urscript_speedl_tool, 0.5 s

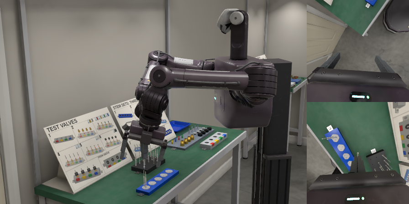R -50 606 1582, 0 100 0, -61 0 79, 1. L -50 459 1169, -24 96 12, 97 25 -2, 110. Base. Camera 1519, 0 22 97, 100 2 0

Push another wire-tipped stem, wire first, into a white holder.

speedl(in_tool([0.091, -0.168, 0.012, 0.00, 0.00, 0.00]), a=5) # right
rq_move(255) # right
speedl(in_tool([0.000, 0.000, 0.000, 0.00, 0.00, 0.00]), a=5) # left
rq_move(0) # left
set_base([0.000, 0.000, 0.000])
